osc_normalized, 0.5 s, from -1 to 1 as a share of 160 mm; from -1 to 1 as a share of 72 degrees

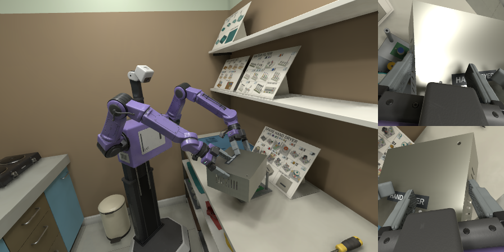R 635 -8 257, 65 43 -63, 29 -90 -32, 94. L 647 161 257, 51 -38 -77, -23 -92 30, 94. Base. Camera 940 -644 682, -59 75 -30, 80 60 -8

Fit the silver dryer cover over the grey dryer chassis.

[0.000, 0.000, 0.000, 0.000, 0.000, 0.000, -1.00, 0.000, 0.000, 0.000, 0.000, 0.000, 0.000, -0.99, 0.021, 0.000, 0.029]
